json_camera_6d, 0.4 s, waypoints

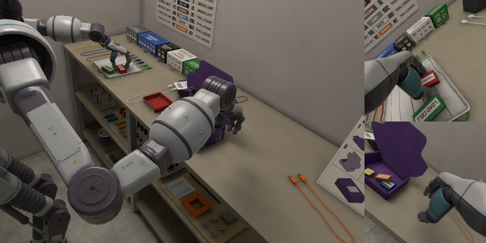R 157 40 1124, -5 82 58, 68 -40 62, 60, tips 22 18 153, 29 98 155, 6 98 155. L -371 -327 1869, -5 82 57, -89 23 -40, 39, tips 21 -29 153, 30 -88 155, 6 -88 154. Base. Camera 1697, 6 -82 -57
{"right": {"position": [0.157, 0.040, 1.124], "rotation": [-0.735, -0.424, 0.529, 0.675, -0.395, 0.623], "gripper": 0.060, "thumb": [0.022, 0.018, 0.153], "index": [0.029, 0.098, 0.155], "middle": [0.006, 0.098, 0.155]}, "left": {"position": [-0.371, -0.327, 1.869], "rotation": [0.458, 0.528, -0.716, -0.888, 0.226, -0.401], "gripper": 0.039, "thumb": [0.021, -0.029, 0.153], "index": [0.030, -0.088, 0.155], "middle": [0.006, -0.088, 0.154]}, "base": [0.000, 0.000, 0.000]}

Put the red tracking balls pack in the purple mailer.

{"right": {"position": [0.157, 0.040, 1.124], "rotation": [-0.735, -0.424, 0.529, 0.675, -0.395, 0.623], "gripper": 0.060, "thumb": [0.021, 0.018, 0.153], "index": [0.029, 0.097, 0.155], "middle": [0.006, 0.098, 0.155]}, "left": {"position": [-0.369, -0.347, 1.855], "rotation": [0.458, 0.528, -0.716, -0.888, 0.226, -0.401], "gripper": 0.024, "thumb": [0.022, -0.043, 0.150], "index": [0.030, -0.077, 0.153], "middle": [0.006, -0.083, 0.153]}, "base": [0.000, 0.000, 0.000]}
